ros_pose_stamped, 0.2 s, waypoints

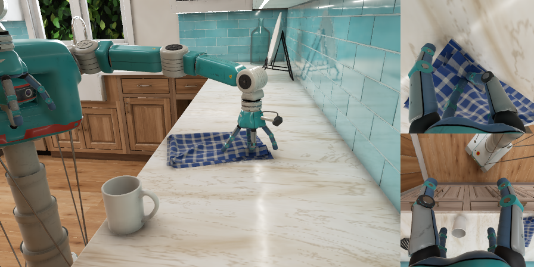R 419 1 233, 0 0 -100, 0 100 0, 126, tips 0 -73 123, 72 0 123, 0 72 123, -72 0 123. L 549 580 26, 1 1 -100, 83 -55 0, 0, tips 0 6 121, 75 0 122, 0 -7 122, -85 0 118. Camera 1141 -23 401, -77 53 -36, 58 81 -3
right_pose: {position: {x: 0.4186, y: 0.0008, z: 0.2327}, orientation: {x: 0.000, y: -1.000, z: 0.000, w: 0.001}}
right_gripper: {position: 0.1261}
right_thumb: {thumb_x: 0.0000, thumb_y: -0.0725, thumb_z: 0.1232}
right_index: {index_x: 0.0724, index_y: 0.0000, index_z: 0.1233}
right_middle: {middle_x: 0.0000, middle_y: 0.0724, middle_z: 0.1233}
right_ring: {ring_x: -0.0724, ring_y: 0.0000, ring_z: 0.1233}
left_pose: {position: {x: 0.5494, y: 0.5795, z: 0.0264}, orientation: {x: -0.881, y: -0.473, z: -0.007, w: 0.002}}
left_gripper: {position: 0.0004}
left_thumb: {thumb_x: 0.0000, thumb_y: 0.0064, thumb_z: 0.1212}
left_index: {index_x: 0.0749, index_y: 0.0000, index_z: 0.1219}
left_middle: {middle_x: 0.0000, middle_y: -0.0074, middle_z: 0.1216}
left_ring: {ring_x: -0.0846, ring_y: 0.0000, ring_z: 0.1178}

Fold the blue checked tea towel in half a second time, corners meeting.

right_pose: {position: {x: 0.4186, y: 0.0008, z: 0.2326}, orientation: {x: 0.000, y: -1.000, z: 0.000, w: 0.001}}
left_pose: {position: {x: 0.5522, y: 0.5785, z: 0.0208}, orientation: {x: -0.881, y: -0.473, z: -0.002, w: 0.002}}
left_gripper: {position: 0.0000}
left_thumb: {thumb_x: 0.0000, thumb_y: -0.0120, thumb_z: 0.1083}
left_index: {index_x: 0.0746, index_y: 0.0000, index_z: 0.1219}
left_middle: {middle_x: 0.0000, middle_y: 0.0211, middle_z: 0.0988}
left_ring: {ring_x: -0.0850, ring_y: 0.0000, ring_z: 0.1172}
